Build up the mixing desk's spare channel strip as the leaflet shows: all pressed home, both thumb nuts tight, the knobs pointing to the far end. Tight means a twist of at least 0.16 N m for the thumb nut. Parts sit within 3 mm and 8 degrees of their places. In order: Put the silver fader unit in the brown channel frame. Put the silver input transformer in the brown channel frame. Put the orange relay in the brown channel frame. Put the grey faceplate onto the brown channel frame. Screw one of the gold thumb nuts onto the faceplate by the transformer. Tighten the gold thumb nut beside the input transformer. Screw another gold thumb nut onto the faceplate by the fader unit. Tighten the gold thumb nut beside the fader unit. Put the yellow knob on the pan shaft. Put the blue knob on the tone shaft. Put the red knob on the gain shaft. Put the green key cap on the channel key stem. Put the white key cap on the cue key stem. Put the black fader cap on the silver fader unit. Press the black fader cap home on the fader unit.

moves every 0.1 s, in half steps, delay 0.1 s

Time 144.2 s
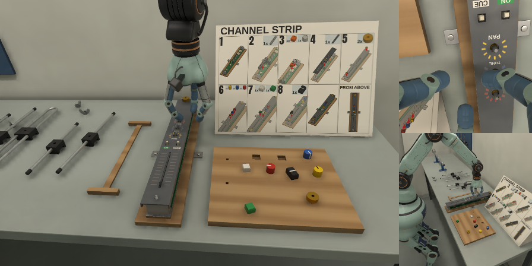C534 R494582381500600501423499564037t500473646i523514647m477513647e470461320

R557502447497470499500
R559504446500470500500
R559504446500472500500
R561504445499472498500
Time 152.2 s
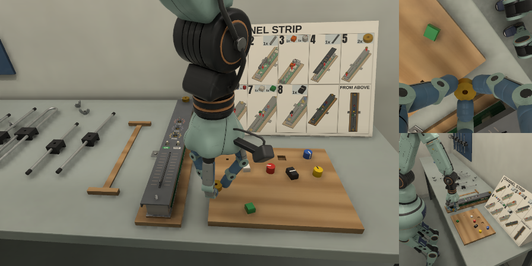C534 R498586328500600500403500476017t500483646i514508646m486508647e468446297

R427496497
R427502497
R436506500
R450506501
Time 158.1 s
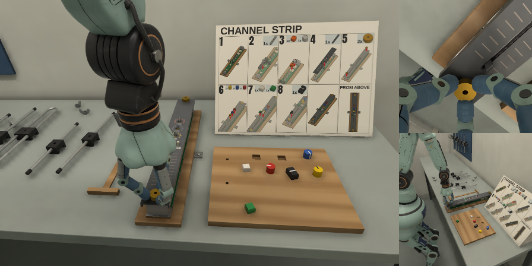C534 R475589327500600500600500498017t500483647i514508647m485508647e461446299

R498498501500580500500
R499500503500578500500
R499500503502580499500
R499498503502580499500
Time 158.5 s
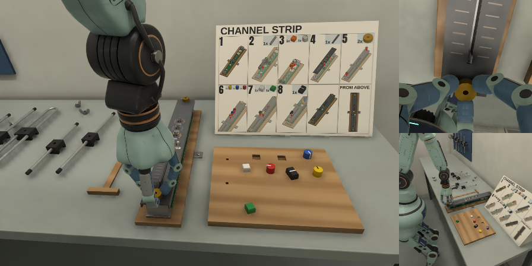C534 R475589327500600500581500442017t500484647i514509647m485508647e461446299

R499498503500580500500
R498498501500578500500
R498498501500580500500
R498498501500582500500
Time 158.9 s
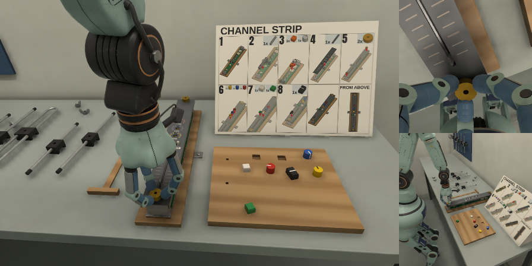C534 R475589327500600500535500406017t500484647i515508647m486508646e461446298

R499498503500580500500
R499498503500568500500
R498498501500552500500
R498498501500528500500
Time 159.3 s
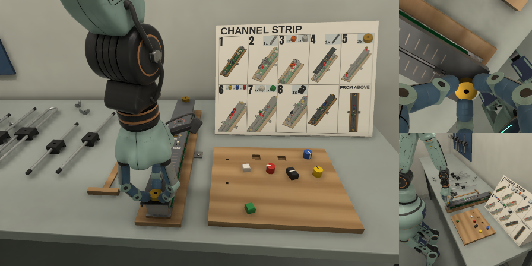C534 R475589327500600500485500401017t500484647i516508647m486507646e461446298

Ri489495494m508495496
hold
hold
R500498500t500504498i494497497m504498498
R500496500t500499500i500499500m500499500
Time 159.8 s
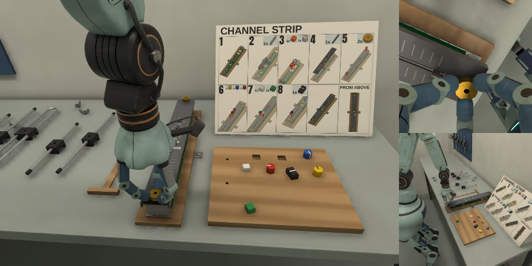C534 R475589327500600500481500402017t500484647i516508647m486507646e461446299

R500490500t500498500i502501500m498501500
R500486500500496500500t500498500
R500490500500476500500
R500498500500450500500m499501500
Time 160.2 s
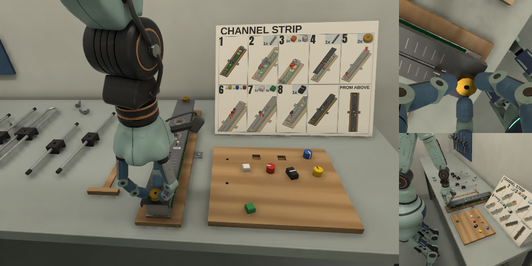C534 R475587327500600500489500401021t500481647i518509647m485508646e460444296

R500500500500424500500i499500500m499501500
R502500499500408500500
R502500499500400500500
R500502500500396500500
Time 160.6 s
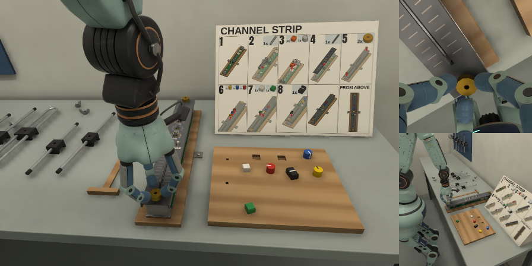C534 R475587327500600500551500414022t500481647i517509647m484509646e460444296

R500500500500398500500
R500500500500398500500
R500500500500400500500
R500500500500400500500
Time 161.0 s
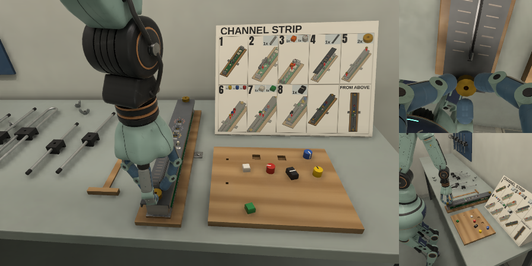C534 R475587327500600500596500473022t500481647i517509647m484509646e460444296

R500500500500398500500
R500500500500400500500
R500500500500398500500
R500500500500398500500
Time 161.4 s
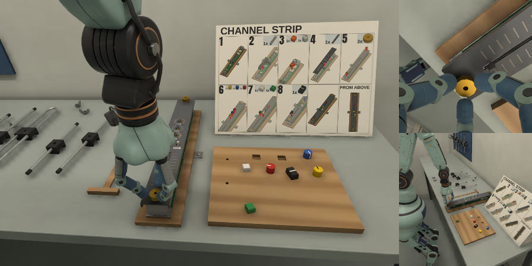C534 R475587327500600500589500546022t500481647i517509647m484509646e460444296

R500500500500398500500
R500500500498398501500
R500500500498396501500
R500500500500398500500
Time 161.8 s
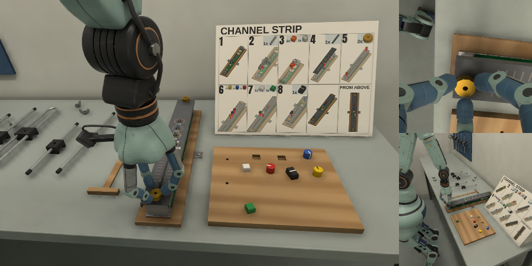C534 R475587327500600500531500595022t500481647i517509647m484509646e460445296

R500498500500398500500
R500498500500400500500
R500500500500398500500
R499500498500398500500
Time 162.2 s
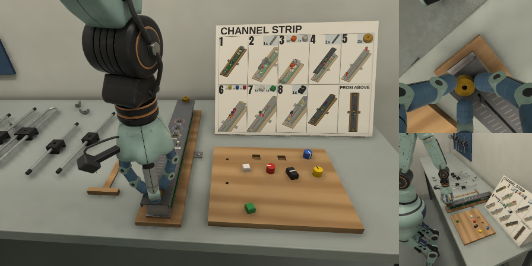C534 R475587327500600500458500591022t500481647i517509647m484509646e460444296

R500500500500398500500
R500500500500400500500
R500500500500400500500
R500500500500398500500
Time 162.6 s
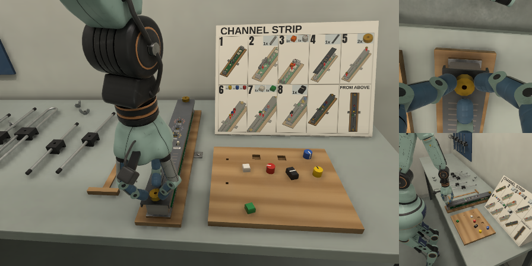C534 R475587327500600500407500536022t500481647i517509647m484509646e460444296

R500500500500398500500
R500500500500398500500
R500500500500400500500
R500500500500402500500
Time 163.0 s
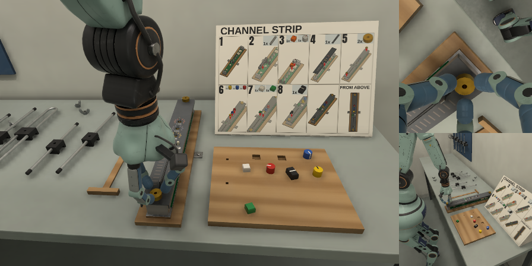C534 R475587327500600500405500470022t500481647i517509647m484509646e460444296

R500500500500416500500
R500502500500432500500
R498506501500462500500
R498508501
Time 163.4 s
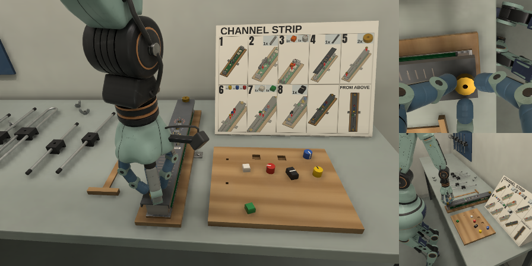C534 R475588327500600500437500422022t500481647i517509647m484509646e460445297

R500508500
R502508499
hold
hold
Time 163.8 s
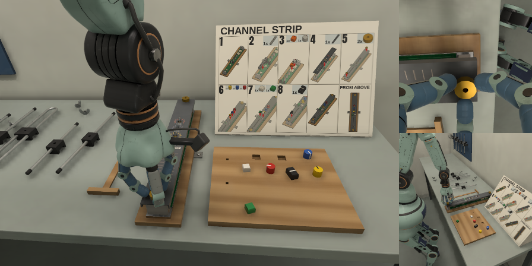C534 R475589327500600500437500422022t500481647i517509647m484509646e461445298

hold
Rt500505500i495497500m504498501
hold
Rt500501499i499500499m505498500
Rt500504498i495497497m504498498
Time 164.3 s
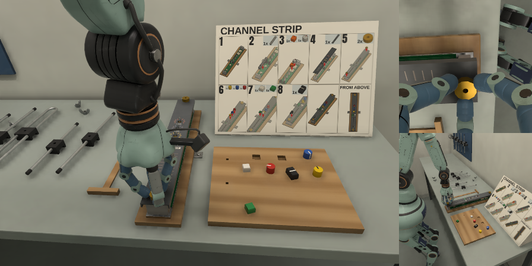C534 R475589327500600500437500422019t500482648i516509648m485508648e461445298

Rt500508496i490494494m509495494
Rt500510496i488493494m510494494
hold
R500500500i489493495
hold
R500500500500510500500
R500500500500530500500
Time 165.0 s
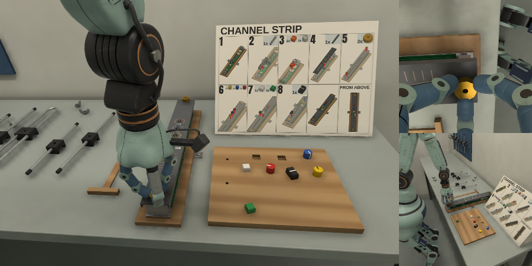C534 R475589327500600500435500424017t500483647i515509647m487508646e461446298

R500500500500552500500
R500500500500570500500
R500500500500580500500
R500500500500580500500t500510496i488492494m510493494
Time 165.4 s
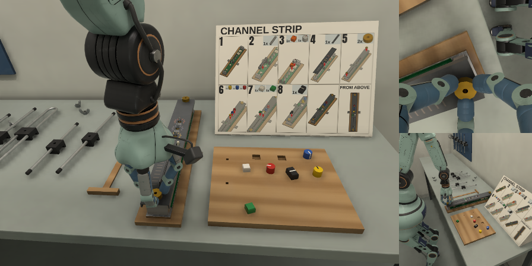C534 R475589327500600500407500463017t500483647i515508647m487508646e461445298

R500500500500582500500t500511495i487491493m511492493
R500500500500582500500t500512494i486491492m512491492
R500500500500582500500
R499500498500580500500
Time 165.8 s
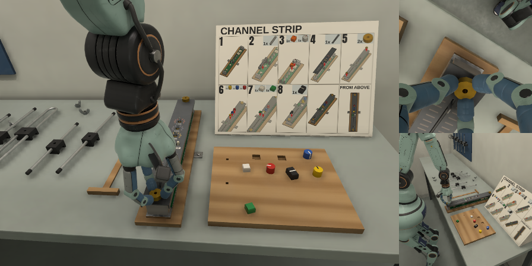C534 R475589327500600500401500515016t500483647i515508647m487508646e461446298

R499500498500582500500t500511495i487492493m511492494
R499500498500582500500t500512495i487491493m512491493
R499500498500582500500
R499500498500580500500
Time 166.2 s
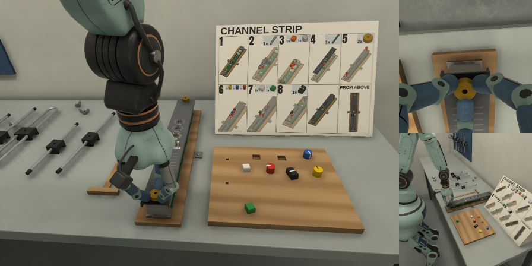C534 R475589327500600500433500574016t500483647i514508647m486507646e461445298

R499500498500582500500
R499498498500582500500
R499498498500582500500
R499500498500582500500
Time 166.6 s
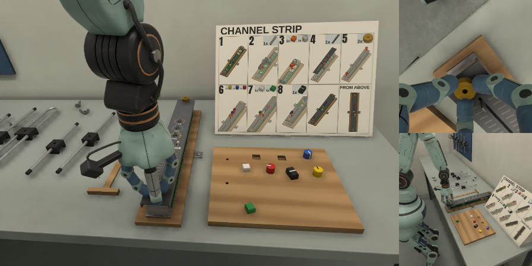C534 R475589327501600500480500598017t500483647i514508647m486508646e461445298

R497500499501582502500
R497500499501582502500
R497500499500580500500
R497500499500582500500
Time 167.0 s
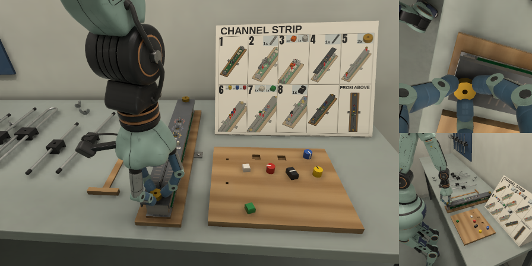C534 R475589327500600500541500591016t500483647i514509647m486508647e461445298

R497500499500582500500
R497500499500582500500i488489493m513490492
R498498501500582500500
R498498501500580500500
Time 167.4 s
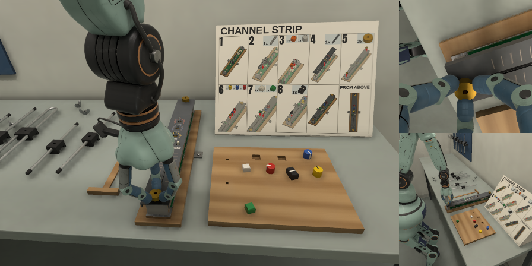C534 R475589327500600500586500551017t500484647i514509647m486508647e461446298

R498500501500582500500
R497500499500582500500
R497498499500582500500
R497498499500582500500
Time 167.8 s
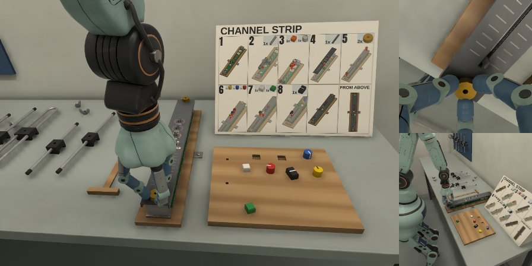C534 R475589327500600500599500485017t500484647i514509647m486508647e461445298

R497500502500582500500
R497500502500582500500
R498500501500580500500
R498500501500582500500
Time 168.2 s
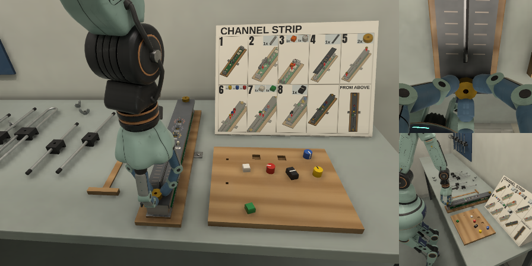C534 R475589327500600499572500430016t500484647i515508647m487508646e461446299

R498500501500574500500
R498500501502562499500
R498500501502542499500
hold
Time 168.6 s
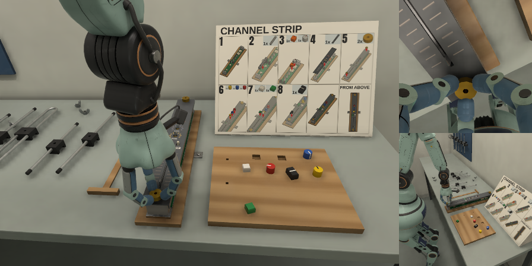C534 R475589327500600500534500406016t500484647i515508647m487508646e461445298

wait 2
Rt500506497i493495496m506494496
R501498502t500499500i499500500m501500500
Rt500498500i502501500m498501500
Rt500496500i503502500m496502500
hold
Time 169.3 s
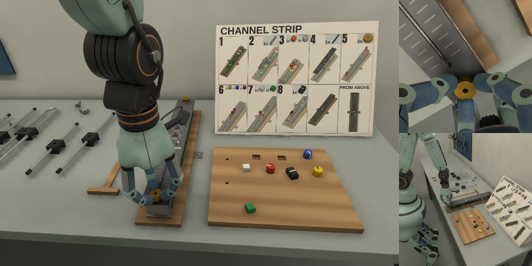C534 R475589327500600500533500406021t500481647i516509648m485509647e461445298

Rt500498500i502501500
hold
hold
R500496500i500500499
R500488500
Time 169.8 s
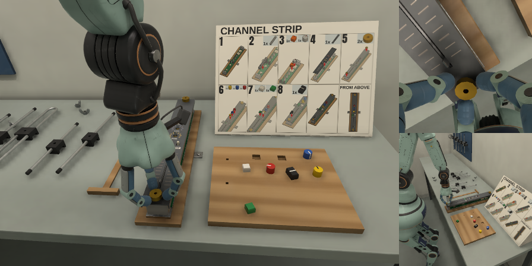C534 R475589327500600500533500406026t500479647i519511648m483510647e461445298

R500488500500486500500
R499494498498462501500
R500498500498434501500
R501500502500410500500
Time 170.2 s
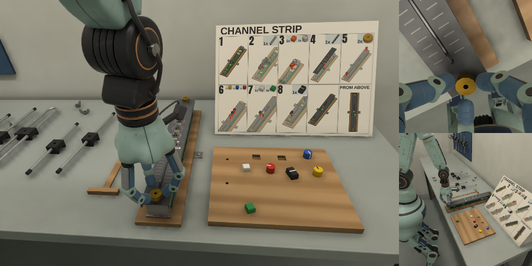C534 R475587327500600500550500414026t500479647i518510647m483510647e460444296

R500500500500396500500
R500500500500392500500i499500500
R498500501500394500500
R500502500500396500500
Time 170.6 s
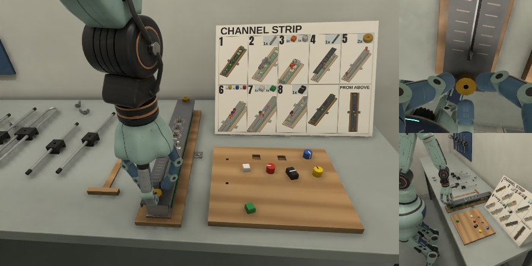C534 R475587327500600500593500464026t500479647i518510647m483510647e460444296

R500502500500392500500
R500500500500392500500
R500498500500394500500
R500498500498392501500
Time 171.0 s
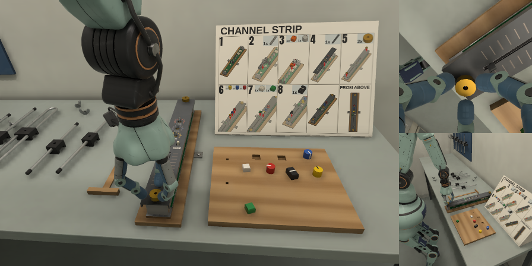C534 R475587327501600500592499540025t500479647i518510647m483510647e460444296

R500500500498394501500
R500502500500392500500
R500502500500394500500
R500500500500394500500
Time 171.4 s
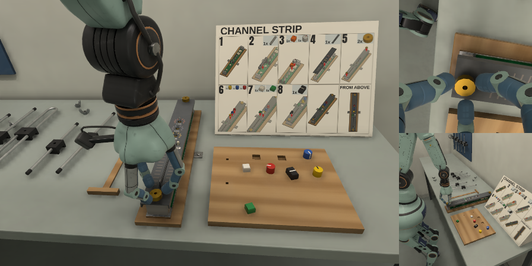C534 R475587327500600500525500597025t500479647i517510647m483510647e460444296

R500500500500394500500
R500500500500394500500
R500500500500394500500
R500498500500392500500
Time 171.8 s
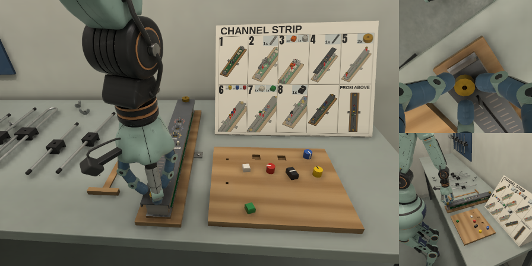C534 R475587327500600500457500590025t500479647i517510647m483510647e460444296

R499500498500394500500
R500500500500392500500
R500500500500396500500
R501500502500396500500
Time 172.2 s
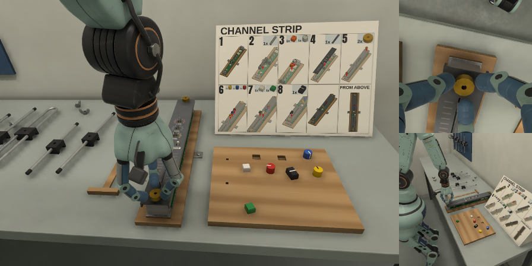C534 R475587327500600500403500522025t500479647i517510647m483510647e460444296

R500500500500394500500
R500500500500392500500
R500500500500400500500
R500500500500418500500
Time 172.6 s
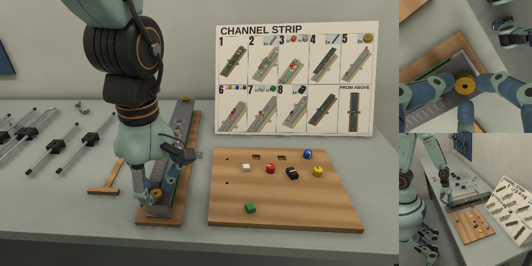C534 R475587327500600500416500446025t500479647i517510647m483510647e460444296

R500502500500448500500
R500506500502476499500
R500508500
R500510500500500500500
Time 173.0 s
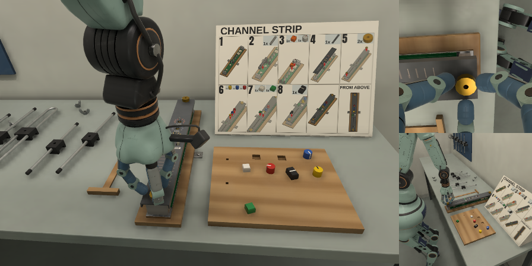C534 R475588327500600500437500422025t500479647i517510647m483510647e460445297

R500508500
hold
hold
hold
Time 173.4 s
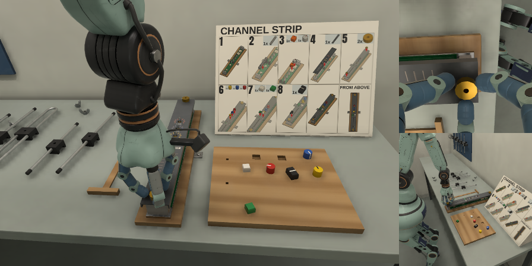C534 R475589327500600500437500422025t500479647i517510647m483510647e461445298

Rt500506499i496497500m504497500
hold
Rt500506500i496497500m504497500
Rt500499500i500500499m502499500
Rt500504498i494496497m505497497
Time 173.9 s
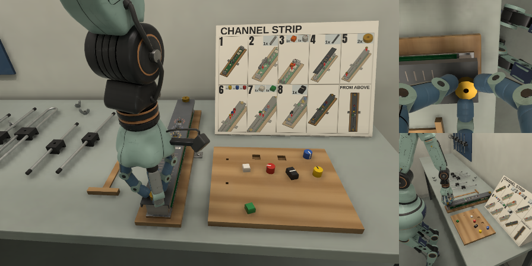C534 R475589327500600500437500422018t500483647i515509647m486508647e461445298

Rt500509496i489493494m510494494
Rt500509496
hold
Rm509496496
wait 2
R500500500500520500500
R500500500500542500500
R500500500500562500500
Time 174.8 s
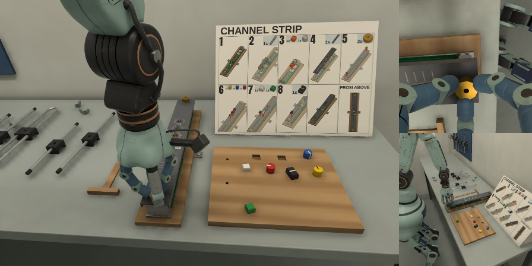C534 R475589327500600500429500429017t500484646i515508647m487508646e461446298

R500500500500576500500
R499500498500582500500
R499500498500580500500t500509496i487493494m510494495
R499500498500582500500t500510495i486493493m511493494
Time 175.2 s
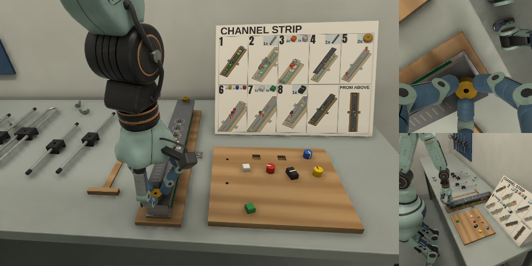C534 R475589327500600500405500470017t500483646i515508647m487508646e461446298

R499500498500582500500t500511494m512493493
R499500498500582500500t500511495i486492493
R499500498498580501500m513494493
R499500498498582501500
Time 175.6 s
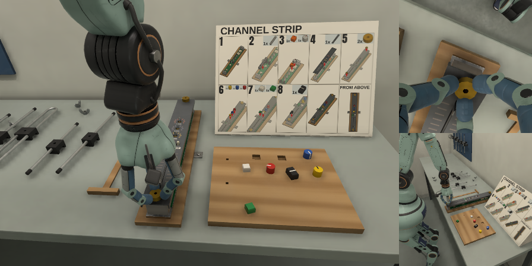C534 R475589327500600500407500537016t500483646i514508646m486507646e461446299

R499500498500582500500
R499498498500582500500
R499498498500584500500
R499500498500582500500
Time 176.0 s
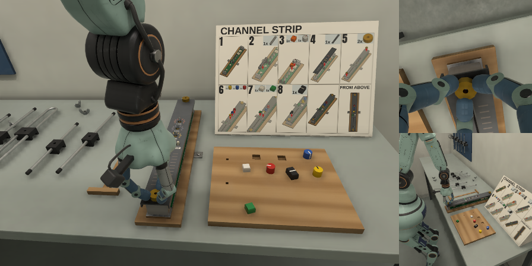C534 R475589327500600500440500580016t500483646i514508647m486507646e461446298

R497500499500582500500
R497500499500580500500
R497500499500582500500
R497498499500582500500
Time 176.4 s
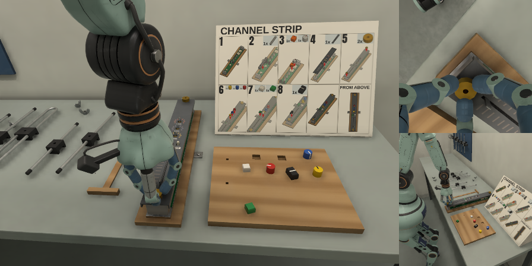C534 R475589327500600500504500600016t500484646i514508647m486507646e461446299

R497498499500582500500
R497500499500582500500
R498500501500580500500i488491493m514494493
R498498501500580500500
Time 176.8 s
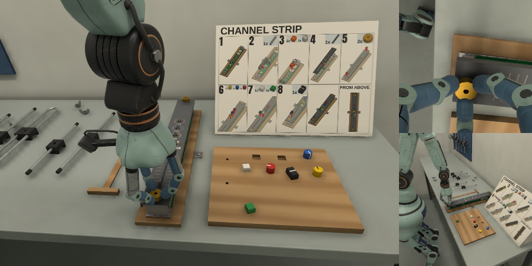C534 R475589327500600500561500580016t500484646i514509647m486507646e461446299

R497500502500582500500
R497500502502584499500
R498498501502580499500
R498498501500580500500
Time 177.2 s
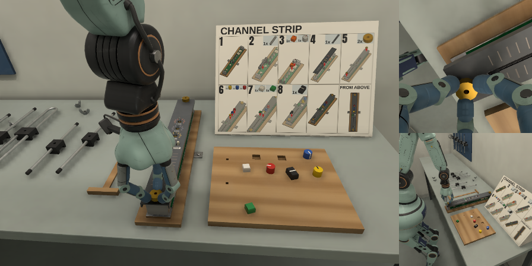C534 R475589327500600500595500530016t500484646i515509647m486508646e461445298

R499498503500582500500
R499498503500582500500
R501498502500582500500i486490492
R501500502500582500500
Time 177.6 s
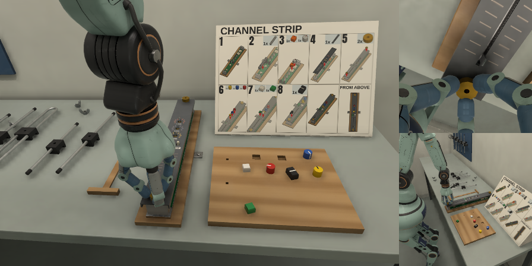C534 R475589327500600499596500470016t500484646i515509647m487508646e461446298

R501500502502582499500
R501498502502580499500
R501498502500580500500
R501498502500568500500
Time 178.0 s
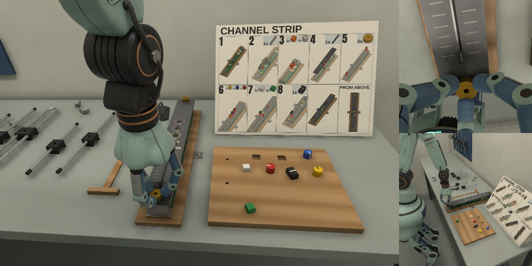C534 R475589327500600500566500425016t500484646i515508647m487508646e461445298

R501498502500554500500
R500500500500530500500
hold
hold
